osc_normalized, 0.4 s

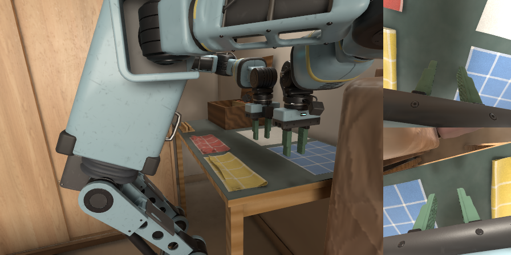R 393 -218 857, 0 0 -100, -100 0 0, 35. L 405 -34 848, 0 0 -100, 100 0 0, 35. Base. Camera 5 -674 1073, 21 95 -24, 97 -23 -6

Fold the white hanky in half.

[0.000, 0.000, 0.000, 0.000, 0.000, 0.000, 0.18, 0.000, 0.000, 0.000, 0.000, 0.000, 0.000, 0.37, -0.014, 0.256, -0.140]
